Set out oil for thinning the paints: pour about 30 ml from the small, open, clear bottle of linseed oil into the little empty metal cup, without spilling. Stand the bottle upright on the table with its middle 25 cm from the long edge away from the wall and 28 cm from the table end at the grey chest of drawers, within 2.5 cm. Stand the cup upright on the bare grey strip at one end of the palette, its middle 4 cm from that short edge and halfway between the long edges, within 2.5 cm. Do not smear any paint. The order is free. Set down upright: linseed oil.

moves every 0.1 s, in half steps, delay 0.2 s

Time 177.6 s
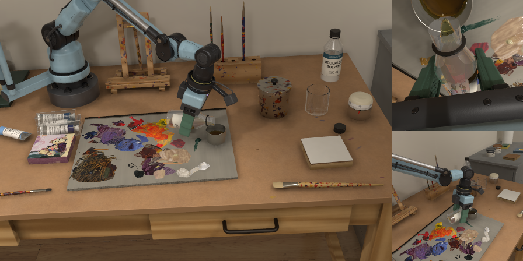C535 R486679507471595509471500404051

hold
hold
hold
hold
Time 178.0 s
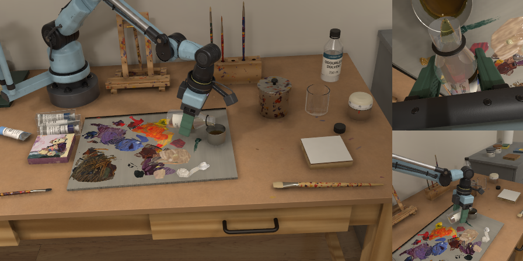C535 R486679507471595509471500404051

hold
hold
hold
hold
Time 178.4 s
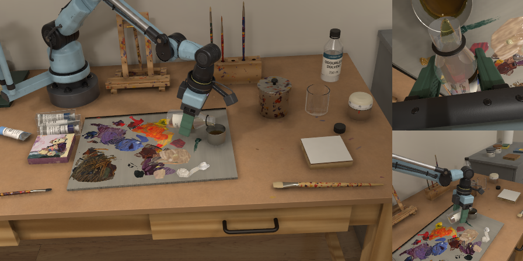C535 R486679507471595509471500404051

hold
hold
hold
hold
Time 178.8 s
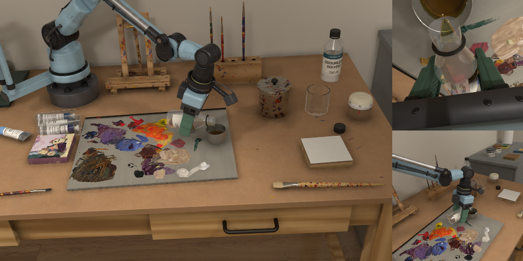C535 R486679507471595509471500404051

hold
R500500500
R500502500
R500504500498500496500
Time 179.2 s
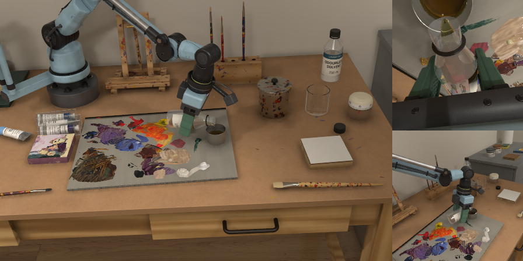C535 R486679507471595509471500404051

R500504500497500490500
R501506498497500488500
R502506497497500488500
R504504498496500489500
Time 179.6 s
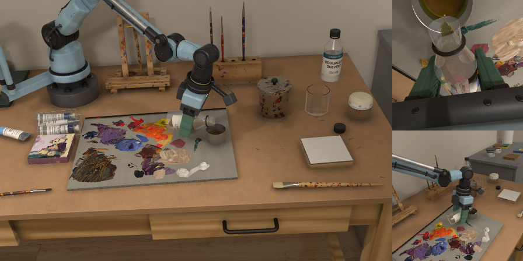C535 R486680507475597507471500404051

R504500501497500488500
R504496501496500486500
R503494500496500486500
R504494498496500489500
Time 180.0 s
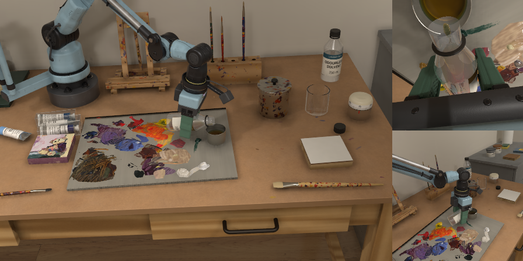C535 R487681507483598505471500404051

R503496500497500490500
R503496500
R500498500498500496500
hold
